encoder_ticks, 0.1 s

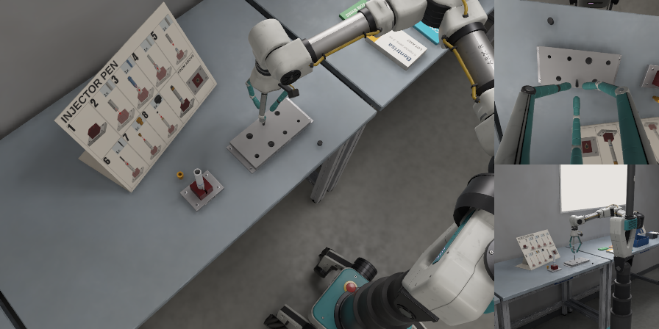R joints 98 37 -105 105 92 -78 7, 582 -133 103, 0 0 -100, 50 87 0, 27, tips 0 -20 199, 17 10 199, -18 10 199. Torso joints 398. Base. Camera 189 381 1208, 27 -30 -92, -75 -67 0
3165,2469,848,3239,3100,1160,2123,27,0,-20,199,17,10,199,-18,10,199,398,0,0,2048

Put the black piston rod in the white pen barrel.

3163,2469,847,3238,3098,1161,2123,23,0,-17,199,15,9,199,-15,9,199,398,0,0,2048
